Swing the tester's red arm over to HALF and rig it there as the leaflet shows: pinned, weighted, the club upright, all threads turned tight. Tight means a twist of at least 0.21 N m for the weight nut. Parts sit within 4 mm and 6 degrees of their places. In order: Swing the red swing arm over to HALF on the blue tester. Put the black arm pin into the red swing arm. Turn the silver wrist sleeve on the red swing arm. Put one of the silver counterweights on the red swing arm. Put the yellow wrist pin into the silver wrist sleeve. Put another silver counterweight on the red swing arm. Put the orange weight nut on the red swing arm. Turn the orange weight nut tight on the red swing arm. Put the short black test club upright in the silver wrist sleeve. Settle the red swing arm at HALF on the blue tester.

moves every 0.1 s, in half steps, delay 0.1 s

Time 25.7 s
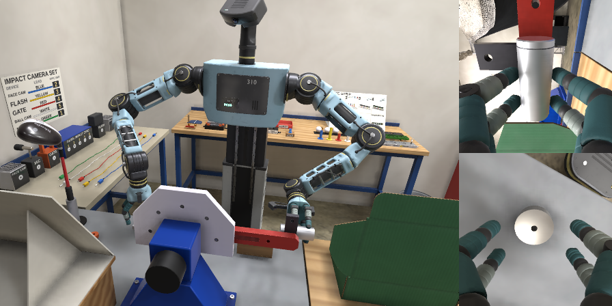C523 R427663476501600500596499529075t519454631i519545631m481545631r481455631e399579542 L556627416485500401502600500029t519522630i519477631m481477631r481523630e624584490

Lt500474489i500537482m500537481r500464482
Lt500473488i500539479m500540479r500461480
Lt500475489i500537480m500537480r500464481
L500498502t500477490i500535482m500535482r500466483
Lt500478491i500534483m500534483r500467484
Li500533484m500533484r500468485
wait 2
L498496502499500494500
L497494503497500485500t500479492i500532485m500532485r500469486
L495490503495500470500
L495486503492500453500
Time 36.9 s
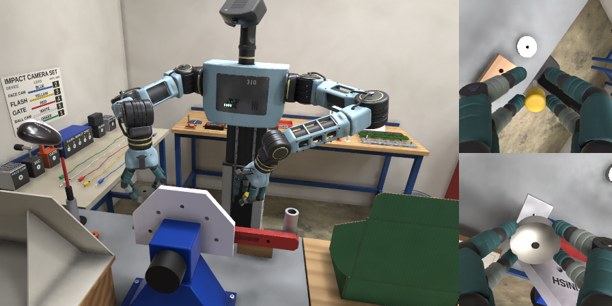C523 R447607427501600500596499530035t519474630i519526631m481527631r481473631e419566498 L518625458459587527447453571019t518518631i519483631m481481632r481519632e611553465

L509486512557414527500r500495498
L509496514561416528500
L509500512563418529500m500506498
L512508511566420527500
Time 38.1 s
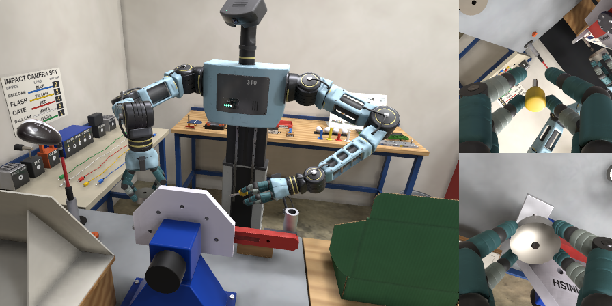C523 R447607427501600500596499530035t519474630i519526630m481527631r481473631e419566498 L521628459404528497487445417019t518518631i519483631m481481631r481519631e631571491

L514520485579434539500e504546544
L515518481579436541500e500548543
L513514478576436544500m500508498e498548545
L512510476573436547500r500492498e493554550
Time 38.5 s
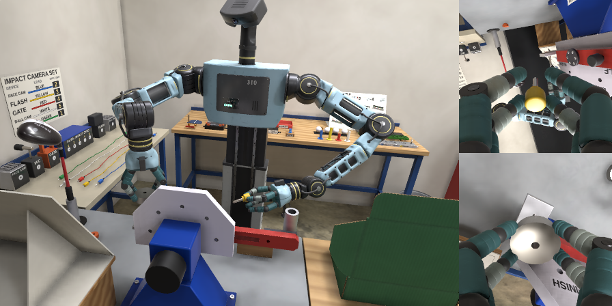C523 R447607427501600500596499530035t519474630i519526630m481527631r481473631e419566498 L523631455405514471527489404019t518518631i519483631m481482631r481519631e632579498

L510504476570436551500
L510502474566438554500m500509498
L510498474563438557500
L513496472558438562500
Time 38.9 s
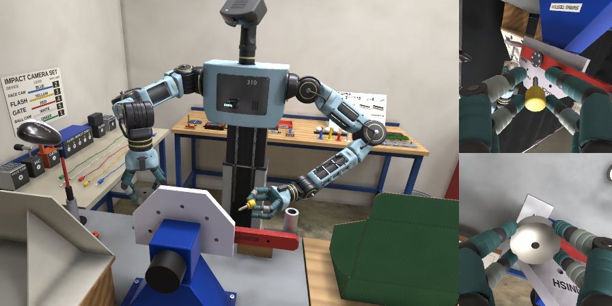C523 R447607427501600500596499530035t519474630i519526630m481527631r481473631e419566498 L525631449417505444554537424019t518518631i519483631m481482632r481519631e630587507

L513492472553438565500m500509497r500491497
L513490472548440570500
L513488472545440572500
L511486472540440575500r500490497e444564540
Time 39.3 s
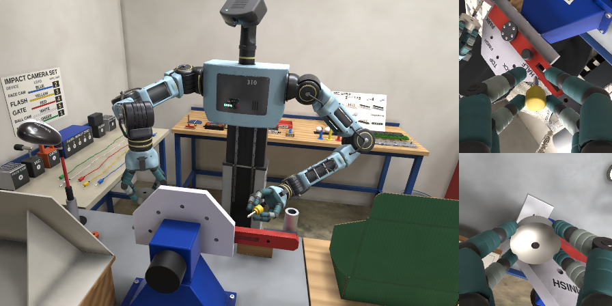C523 R447607427501600500596499530035t519474630i519526630m481527631r481473631e419566498 L528630444440499420552575460019t518518631i519483631m481482632r481519631e625597515

L511486472536440578500
L511484472531440579500m500509496
L512484474528442576500
L509484479522452565500
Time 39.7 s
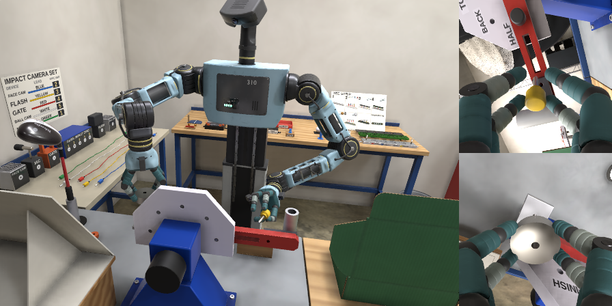C523 R447607427501600500596499530035t519474630i519526630m481527631r481473631e419566498 L531629438470498404522597491019t518518631i519483631m481482631r481519631e614607521

L506484485515464551500r500489497
L504486491507478530500
L503492497503488515500r500489496
Lm500510497
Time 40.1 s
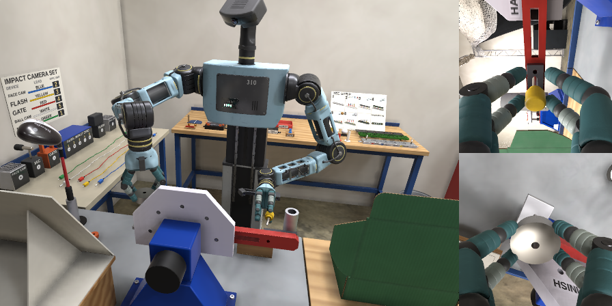C523 R447607427501600500596499530035t519474630i519526630m481527631r481473631e419566498 L533627436486500401501600500019t518518631i519483631m481482631r481518631e607611525

Lr500489496
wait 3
Lm500511497
R501496504 L500496502r500489496
hold
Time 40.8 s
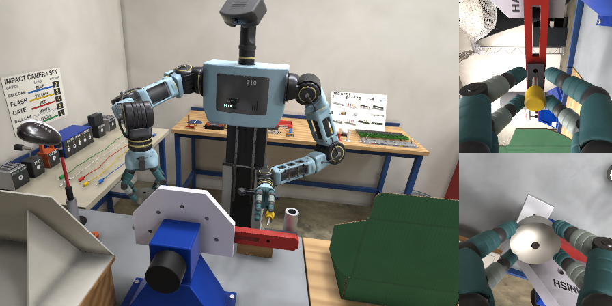C523 R447607427501600500596499530035t519474630i519526630m481527631r481473631e419566498 L533627436487500401501600500019t518518631i519483631m481481631r481518631e606611525

L500496502
Lm500512496
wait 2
L499500496500498500500
L499500487500494502500
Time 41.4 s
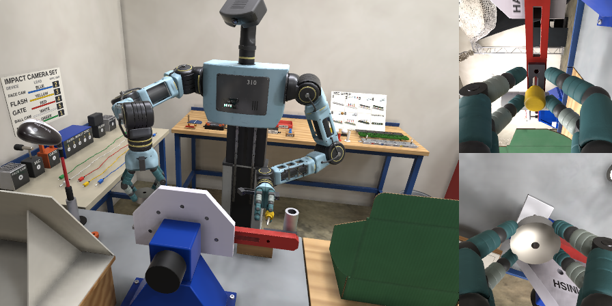C523 R447607427501600500596499530035t519474630i519526630m481527631r481473631e419566498 L532627436487500401501600500019t518518631i519483631m481481631r481518631e606612525

L496500474500490502500m500513496
L495502466500486502500
L493502466500488500500
L495500470500490500500r500488496
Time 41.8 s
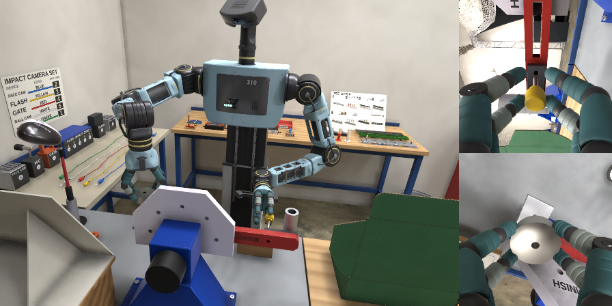C523 R447607427501600500596499530035t519474630i519526630m481527631r481473631e419566498 L532627431494500400500600500019t518518631i519483631m481482631r481518631e601614523

L497500479
R501496504 L500498484m500513495
L500500490
L499500494
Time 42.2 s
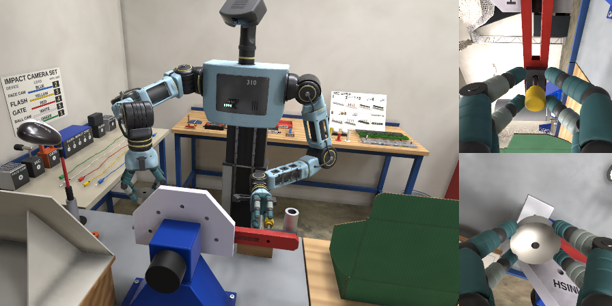C523 R447607427501600500596499530035t519474630i519526630m481527631r481473631e419566498 L531628427496500400500600500019t518518631i519483631m481482631r481518631e598615521

hold
Ri501481494m501478493 Lr500487496
hold
L502498500
hold
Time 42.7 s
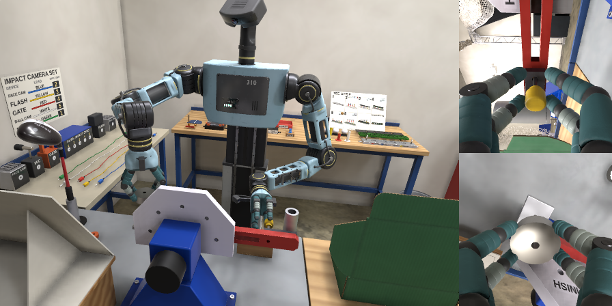C523 R447607427501600500596499530035t519474630i519526630m481527631r481473631e419566498 L531628426496500400500600500019t518518631i519483631m481482631r481519631e597615521

hold
Lr500486495
hold
L500498500
L499498494
L499498487
L499498479
L499498475500502500500r500485495
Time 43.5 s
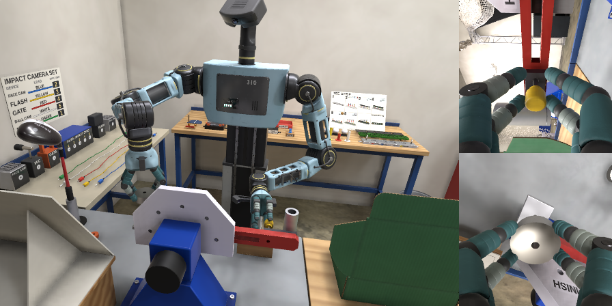C523 R447607427501600500596499530035t519474630i519526630m481527631r481473631e419566498 L531627425496500400500600500019t518518631i519483631m481482631r481518631e597615520

L500498473500504500500e499498475
L499498477e501496476
L499500485500504500500e500498482
L499500494
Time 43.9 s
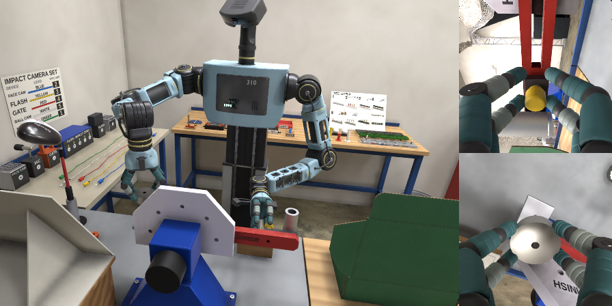C523 R447607427501600500596499530035t519474630i519526630m481527631r481473631e419566498 L530628420495500400500600500019t518518631i519483631m481482631r481518631e597615516

hold
hold
Lm500514495r500485494
hold
hold
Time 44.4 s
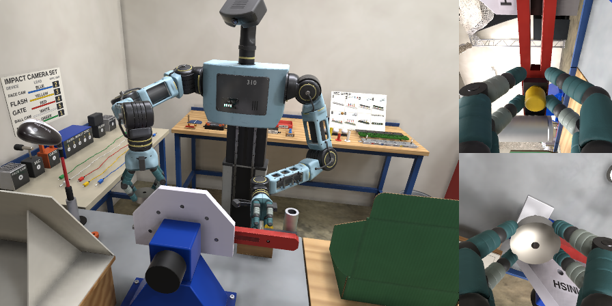C523 R447607427501600500596499530035t519474630i519526630m481527631r481473631e419566498 L530628420494500400500600500019t518518631i519483631m481482631r481518631e597615516

R502498502
R500502502
R500508502 Lr500485494
R498512502
R500514502
